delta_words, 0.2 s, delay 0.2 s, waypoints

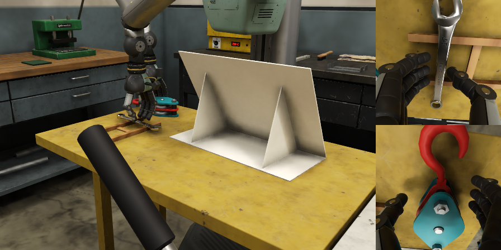R -137 367 1359, 6 100 -4, 49 1 87, 101, tips 0 -60 145, 23 58 146, 0 59 146, -23 58 146. L -162 364 1177, 1 100 1, -67 2 -74, 25, tips 0 22 145, 23 -20 147, 0 -21 147, -23 -20 147. Base. Camera 1263, 0 32 95, 100 0 0

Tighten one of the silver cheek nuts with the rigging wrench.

R left 23 down 1 away 27 tipnear 6 cw 5 tipright 10 close 2t500500500i500500500m500499501r500499501 L right 0 tipnear 1 tipleft 1 open 3t500502500i500499500m500499500r500499500 B500500500
